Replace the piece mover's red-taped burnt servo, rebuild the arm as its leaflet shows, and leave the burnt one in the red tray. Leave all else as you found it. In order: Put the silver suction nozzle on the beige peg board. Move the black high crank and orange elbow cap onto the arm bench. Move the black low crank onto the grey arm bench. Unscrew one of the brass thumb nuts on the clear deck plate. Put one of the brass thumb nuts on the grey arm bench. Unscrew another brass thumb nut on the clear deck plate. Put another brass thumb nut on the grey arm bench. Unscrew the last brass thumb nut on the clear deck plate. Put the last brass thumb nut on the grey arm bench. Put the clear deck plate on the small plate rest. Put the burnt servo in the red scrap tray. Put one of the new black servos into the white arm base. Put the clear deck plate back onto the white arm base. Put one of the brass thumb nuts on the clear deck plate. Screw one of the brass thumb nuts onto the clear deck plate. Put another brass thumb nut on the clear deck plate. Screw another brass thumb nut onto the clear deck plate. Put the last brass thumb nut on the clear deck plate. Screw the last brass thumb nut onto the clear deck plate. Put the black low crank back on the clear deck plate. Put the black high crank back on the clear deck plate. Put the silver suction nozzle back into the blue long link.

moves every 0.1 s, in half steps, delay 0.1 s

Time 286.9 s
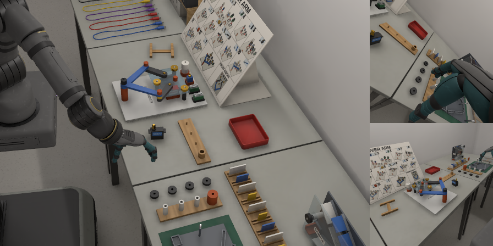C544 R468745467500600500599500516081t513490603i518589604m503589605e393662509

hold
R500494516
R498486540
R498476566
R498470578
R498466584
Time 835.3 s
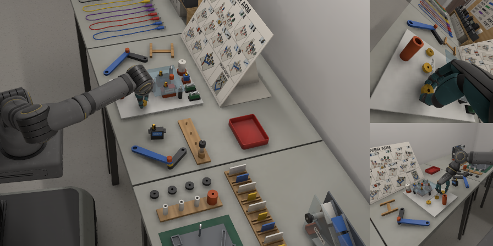C544 R468775554500600500511500599018t512522604i517552606m503554605e406728480

R500512500
R500510500
R500500500
hold
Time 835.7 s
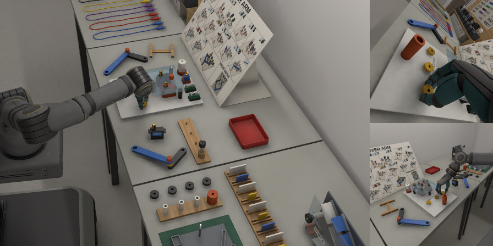C544 R468776554500600500512500599018t512522605i517551606m503554605e407729479

hold
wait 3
Rt502512497i500492497m500496498
Rt501504499i500498499m500499499
Rt500499500i500501500m500501500
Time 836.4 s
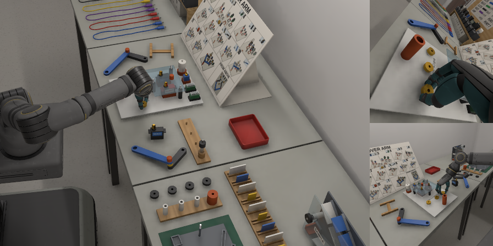C544 R468776554500600500511500599019t512521605i518552606m503554605e406729480

Rt500499500i500501500m500502500
Rt500498500i500502500m500502500
R502500500t500498500i500503500m500503500
Rt500495500i499509500m500506500
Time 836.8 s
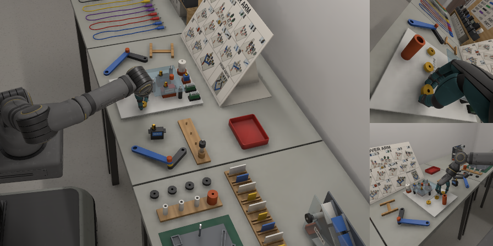C544 R468776554500600500511500599023t512519605i518553606m503555605e406729480

Rt500493499i500514499m500508500
Rt500496500i500514499
Rt501499500i500509499
Ri501500500m501501500
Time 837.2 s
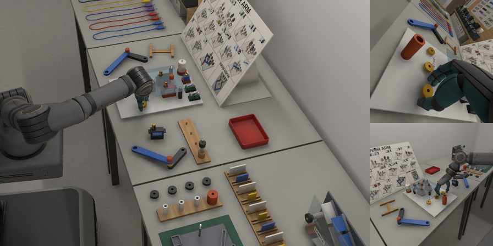C544 R468776554500600500511500599039t512514604i517567605m503563605e407729480

Ri500496501
hold
hold
R500480500i500499500
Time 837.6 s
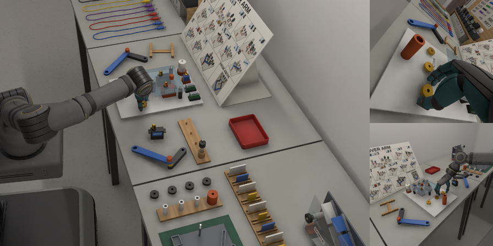C544 R468776554500600500511500599037t513515605i517564606m504564605e407729480

R500460500
R506442502500508500500
R510436502500514500500
R512436502500522500500
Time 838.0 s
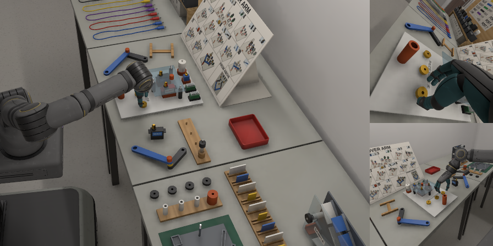C544 R468770554500600500513500599037t513515605i518564606m504564605e406727480

R514438504500526500500
R520452514500532500500
R526468526502538500500
R532482536502544500500
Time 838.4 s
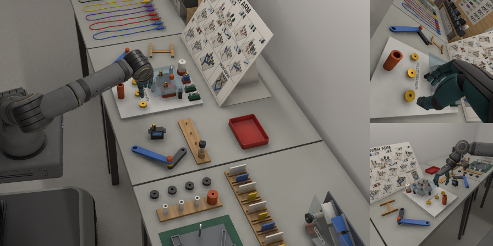C544 R471762555500600500527500596037t513515605i518564606m504564605e404722483

R536488540502548500500
R538490542500548500500
R538490542500548498500
R536490542500548498500
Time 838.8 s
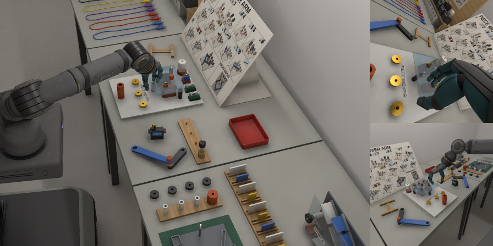C544 R477760562499600500552500585037t513515605i518564606m504564605e403713491

R534492544500548498500
R536492544500548500500e500460568
R536492546500548500500
R538490544500548500500
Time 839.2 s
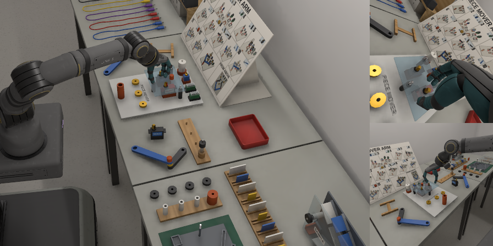C544 R482759569499600500572501569037t513515605i518564606m504564605e403707501

R536490542500548498500
R534494536500546498500
R530500532500544498500
R530504528500540498500
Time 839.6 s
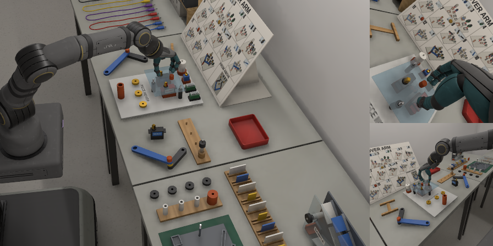C544 R487758574499600500585501552037t513515605i518564606m504564605e404703510

R528504524500538498500
R520504518500528498500
hold
hold
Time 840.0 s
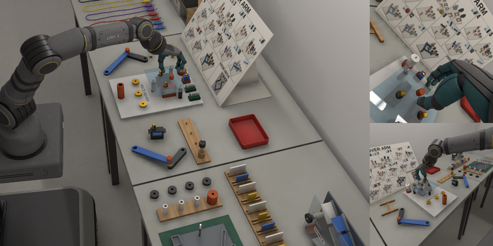C544 R491759578500600500594500534037t513515605i518564606m504564605e405702519

R502500500
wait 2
R502502498t500501500i500498500
R502506498t500506499i500495499m500498499
R504510496t500502500i500497500m500498500
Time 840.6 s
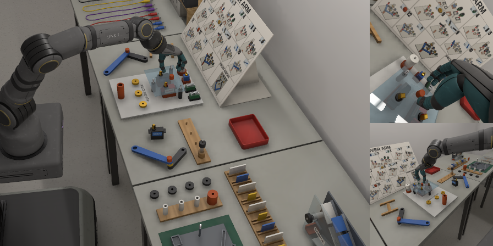C544 R491759578500600500594500534035t513516604i518562605m504563605e405702519

R504514496t500504500i500497500
R504516496t500509499i500494499m500497500
R502516498t500501500i500499500m499500500
R502516498i500502500m500499500
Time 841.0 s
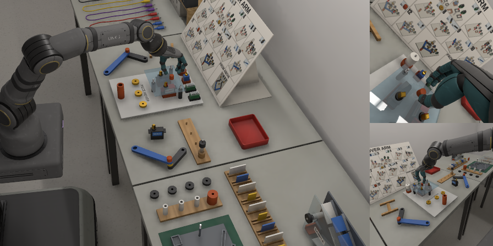C544 R492761578500600500594500534025t513522604i518557605m504561605e406703519

R502514500t500496501
R502514500
R502514500
R502514500t500499500
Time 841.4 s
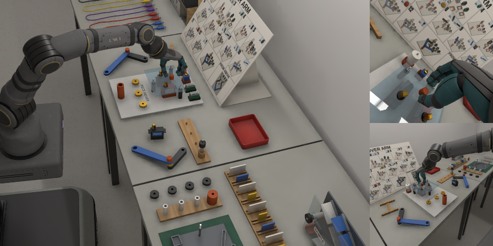C544 R492763578500600500594500534030t513519605i518561605m504561605e407703519

R500512498
hold
hold
hold
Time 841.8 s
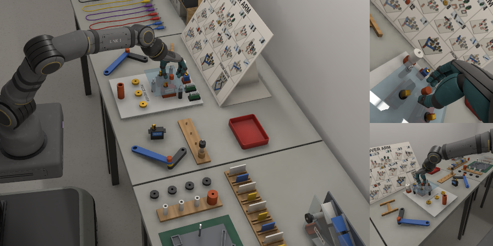C544 R492765578500600500594500534030t513518605i518561605m504561605e407703519

hold
R502500498t500504500i500496500m500497500
R502500496t500504499i500498500m500499500
Rt501510498i500495499m500498499
Rt500501500i501500500m499500500
Rt500505499i500497499m500498500
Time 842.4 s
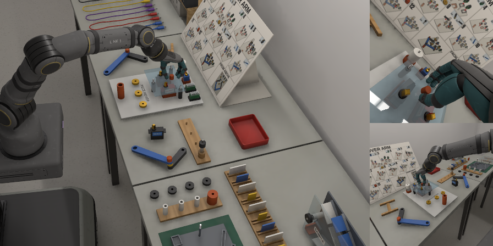C544 R492765578500600500594500534024t513522604i518558605m504559605e407703519

Rt500509498i500494499m500497500
Rt501514496i499490498m500495499
hold
R502498498t500495502i500503502m500499501
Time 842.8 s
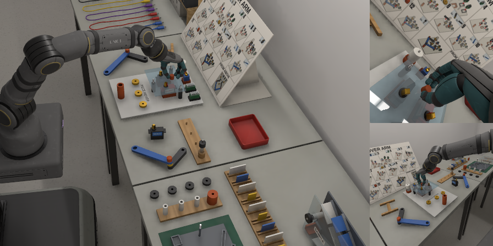C544 R492765577500600500594500534013t513528603i517551604m503555604e407703519

Ri500505501m500497501
hold
Rt500497500m500495500
Rm500495500
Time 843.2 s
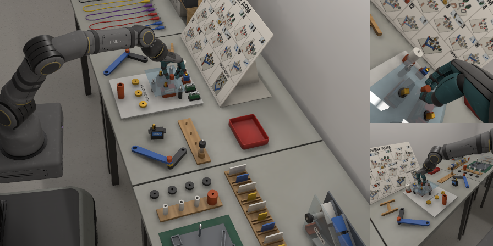C544 R492765577500600500594500534018t513524605i517555605m503553605e407703519

Ri500501500m500495500
Ri500502501m500495500
Rm500495500
Rm500495500
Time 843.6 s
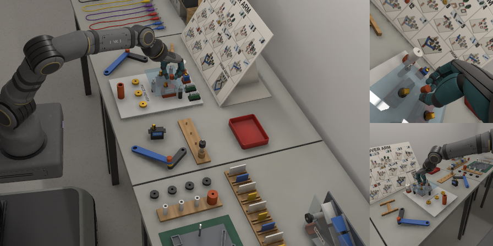C544 R492765577500600500594500534017t513522604i517557605m503547605e407703519

Rt500505499i500497499m500499499
Rt501513497i500491498m500497498
Rt502520494i500487496m500495497
Rt501514495i500491497m500496497
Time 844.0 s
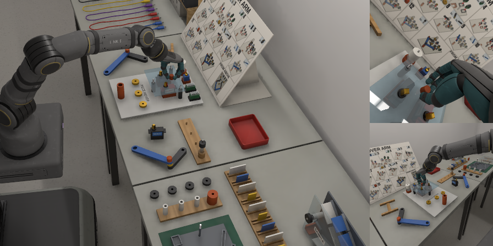C544 R492765577500600500594500534012t513525604i517554605m503545605e407703519

Rt501512496i500496498m501496498
Rt501513495i500495498m501496498
Rt502515495i499493498
hold
R502498502t502517494i499491497m500493497
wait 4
R502494502
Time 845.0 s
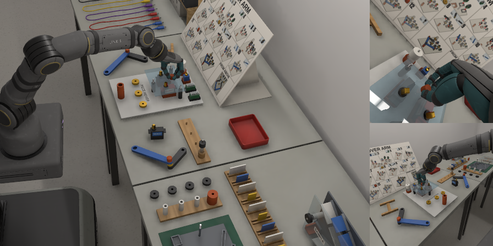C544 R492765577500600500594500534006t513528603i517550604m503543604e407703519

R502492502
R502488502
R502486502
R502486500
R502486500
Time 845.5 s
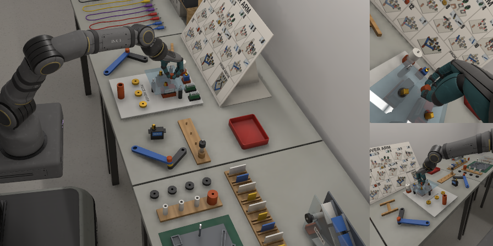C544 R492764577500600500594500534005t513528604i517550604m503542604e407703519

R502484502
R502484502t502519493m501496498
R502482502
R502482502t501519493i500490497
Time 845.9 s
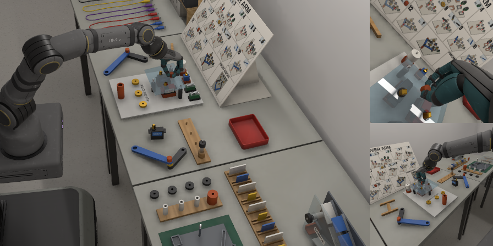C544 R492762577500600500594500534005t513528604i517550604m503542604e406703519

R502480500
R502480500
Rt500513496i499490497m500496499
R500490500t500511496m500497499
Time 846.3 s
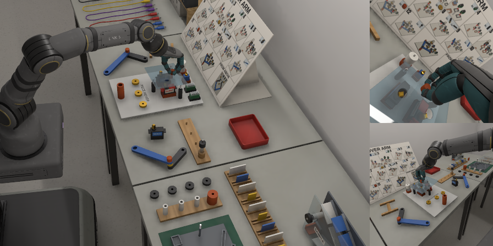C544 R492760577500600500594500534004t513530603i518552605m503542604e406703519

hold
Rt501511496
hold
hold
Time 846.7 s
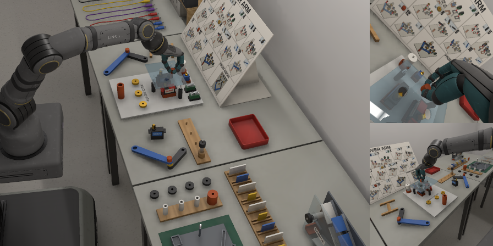C544 R492759577500600500594500534004t513530604i518552605m503542605e406703519

R502492500
R500486502
R500480504
R500478508
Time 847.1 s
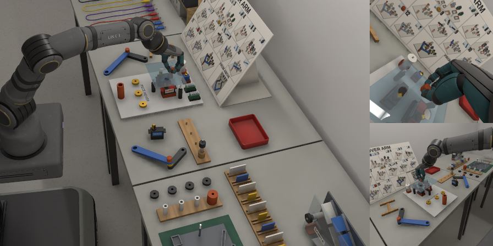C544 R492758578500600500594500534004t513530604i518552605m503542605e406703519

R498480524500502500500t501513495i499489496e510504508
R498484540500506500500t501515494i499488495m501496498
R496488554500508500500t501517493i499486494
R494492560500508500500
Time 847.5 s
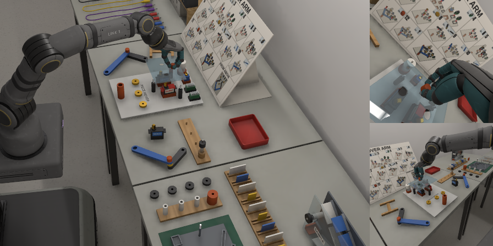C544 R492755580500600500594500533004t513530604i517552605m503542605e407703521

R492492562500508500500t501518493m501495498
R492492564500508500500
R494496578500512500500
R494500594500514500500
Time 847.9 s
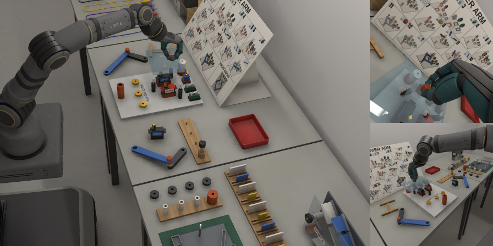C544 R491754590500600500596500529004t514530604i517551605m504541605e409704526

R494506608500516500500
R494508616500518498500
R494508620502518498500
R494508618502516498500
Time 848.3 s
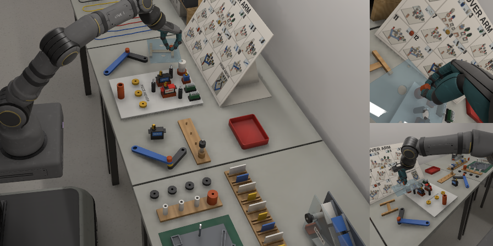C544 R490755607500600500598500520004t514530604i517551605m504541605e416711541

R492516602500514498500t500518493i500486495m500497499
R492522584500512500500
R492530570500510500500
R494532562500508500500
